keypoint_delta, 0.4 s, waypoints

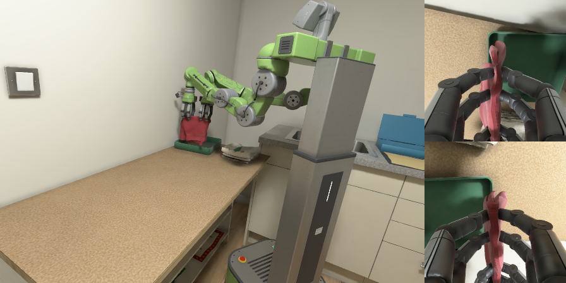R -21 252 1328, -7 99 -14, -32 -16 -93, 4, tips 17 -11 145, 18 9 144, -18 9 144, -18 -10 144. L -128 254 1363, -2 100 2, 32 -2 95, 3, tips 19 11 145, 18 -8 143, -18 -10 144, -18 10 144. Base. Camera 466, 3 28 96, 100 -10 0

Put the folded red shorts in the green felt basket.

R515504537495498496498500505t500519490i500474485m500474485r500527485 L514504537496500496499500505t500481491i500525486m500528485r500472485 B500500500
